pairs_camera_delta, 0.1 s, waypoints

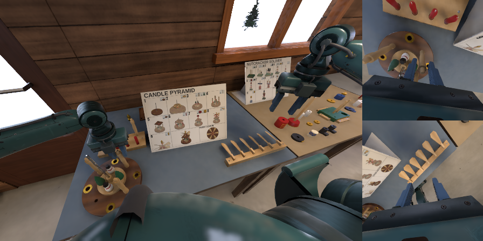R 363 -40 433, 0 73 68, 95 20 -22, 50. L -244 134 479, 1 72 69, 96 -21 21, 30. Base. Head -17 43. Camera 548, 0 -73 -69

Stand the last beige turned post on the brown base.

R: position x=+0 y=+1 z=+1 rotation rx=+0.6 ry=-0.4 rz=-0.5 | L: position x=+0 y=-22 z=-21 rotation rx=+0.0 ry=-0.3 rz=+0.4 | base forward=+1 left=+0 turn_left=+0.1 | head pan=-0.1 tilt=+0.0
